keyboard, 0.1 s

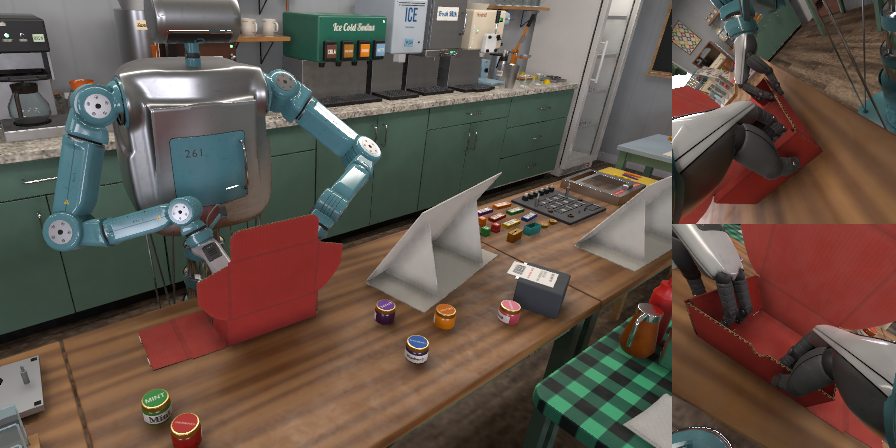R -236 659 972, 16 96 23, 58 10 -81, 0, tips 14 38 124, 20 49 125, 4 50 124. L -95 660 1026, -3 100 -2, 85 3 53, 29, tips 15 -27 124, 21 -71 125, 4 -71 125. Base. Camera 706, 2 44 90, 100 -4 0

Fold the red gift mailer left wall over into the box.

L> d2 f1 i1 x29 thumb 1 -10 -4 index 0 7 -2 middle 0 4 -1
